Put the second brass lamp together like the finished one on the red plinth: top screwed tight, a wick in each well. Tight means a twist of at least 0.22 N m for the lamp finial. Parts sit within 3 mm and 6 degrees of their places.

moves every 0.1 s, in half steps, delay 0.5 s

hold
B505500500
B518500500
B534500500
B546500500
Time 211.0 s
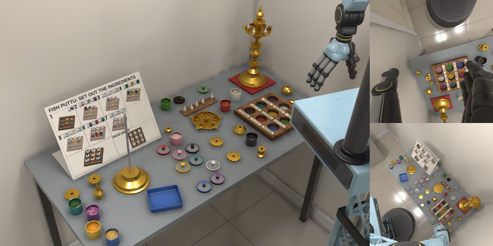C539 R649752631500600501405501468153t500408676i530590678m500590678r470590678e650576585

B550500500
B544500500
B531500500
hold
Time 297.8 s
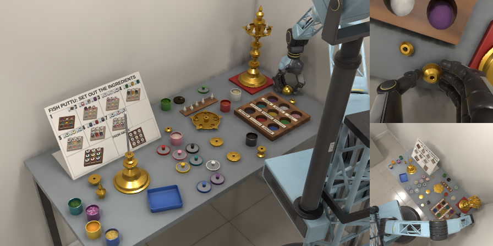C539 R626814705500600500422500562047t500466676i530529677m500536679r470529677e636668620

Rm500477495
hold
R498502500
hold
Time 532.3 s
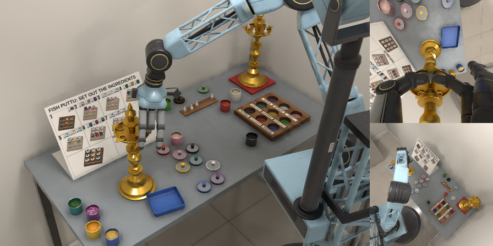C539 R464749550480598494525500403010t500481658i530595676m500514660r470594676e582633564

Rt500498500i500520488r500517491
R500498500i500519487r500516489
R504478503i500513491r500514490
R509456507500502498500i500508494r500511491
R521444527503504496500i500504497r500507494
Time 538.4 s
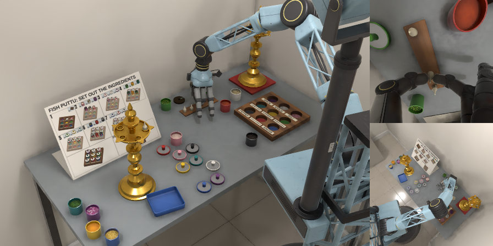C539 R513805671490599497532500405009t500482658i530611668m500513660r470612667e603676621

R486418422498508500500i500495503r500495502
R485420415498510500500i500494503r500497501
R483422413498512500500r500497501
R483428411498514500500
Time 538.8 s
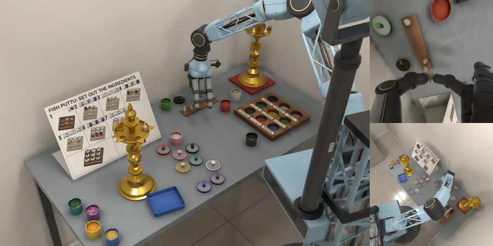C539 R509785658489599497532501405009t500482658i530603673m500513660r470603673e605661611

R482432409498516500500i500497501
R482436405498518500500
R483438403498522500500
R483442401498522500500
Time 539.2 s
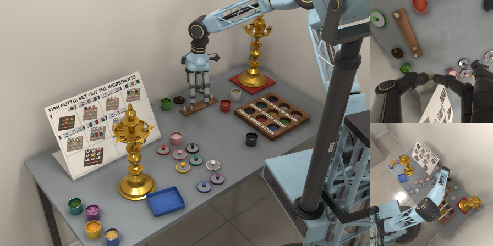C539 R506769641489599498525501403009t500482658i530597675m500513660r470597675e606647599

R483446397498524500500
R484452395498526498500
R486454395498528498500
R484456395498528500500
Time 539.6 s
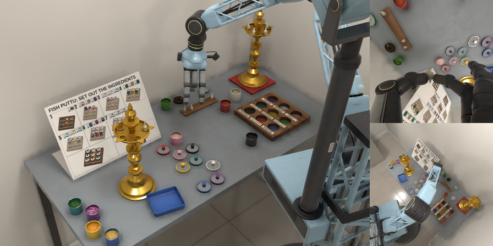C539 R503756622488599499512501401009t500482658i530594676m500513660r470595676e606635584

R484458393498528500500
R482462393500530500500
R480466390500532498500
R476468392498534500500
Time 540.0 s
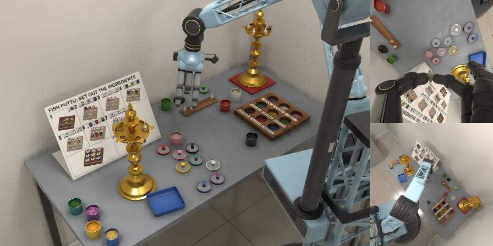C539 R499747603488599501496501400009t500482658i530594676m500513660r470595676e606626567

R472470391498534500500
R466476393498536500500
R458482394500536500500
R449490400500538500500
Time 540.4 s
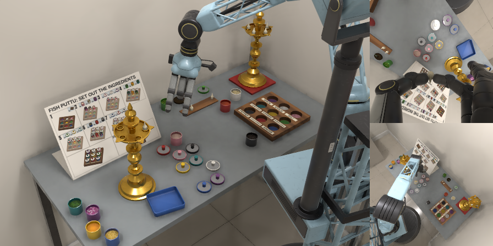C539 R496739581488599504475501403009t500482658i530594676m500513660r470595676e605621551

R441498410500538500500
R430512422500538500500
R422524435502538500500
R417538457502534502500
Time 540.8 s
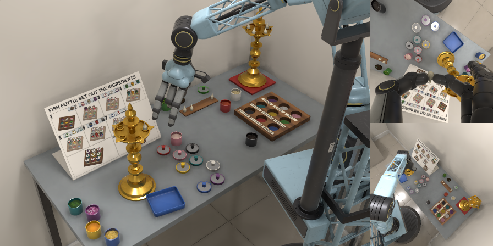C539 R489733559489599506451500413009t500482658i530594676m500513660r470595676e601619543

R421542473502530502500
R439536490502520502500
R458526498502512502500
R482514502
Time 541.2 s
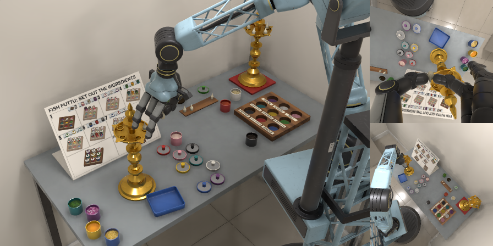C539 R474734540491599510427501432009t500482658i530594676m500513660r470595676e587624543

R494504503
R500500500500500502500
hold
R502502500
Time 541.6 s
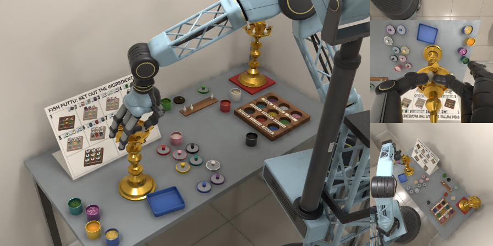C539 R461741537493599513417501444009t500482658i530594676m500513660r470595676e572631545

R502510502
R502520502
R502524502
R500520500
